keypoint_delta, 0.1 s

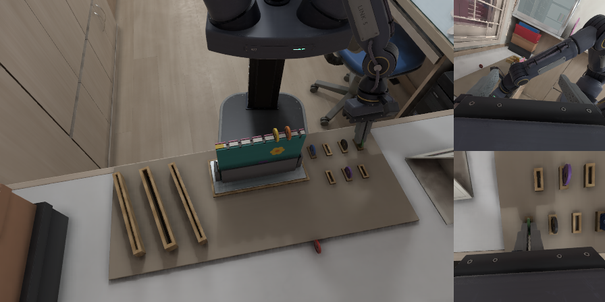R 348 647 426, 6 94 -34, -98 0 -19, 4. L 474 346 577, -89 7 -45, -44 -31 84, 110. Camera 684, -4 85 52, 100 4 0

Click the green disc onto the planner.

R501497500495500499504500501 L500500500501500500501500500
